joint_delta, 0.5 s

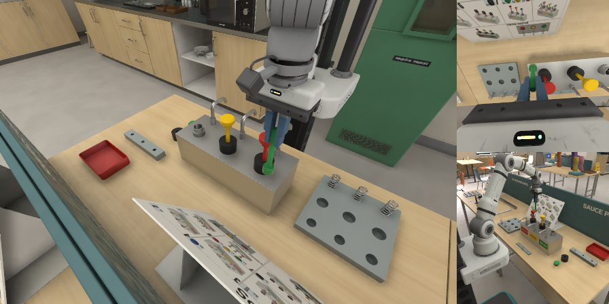R joints -20 31 85 0 64 20, 615 197 297, 0 0 -100, 0 -100 0, 11. Torso joints 580. Base. Camera 903 322 556, -55 -46 -70, -63 78 -2

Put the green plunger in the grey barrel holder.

R406526505502468592489 B500500500
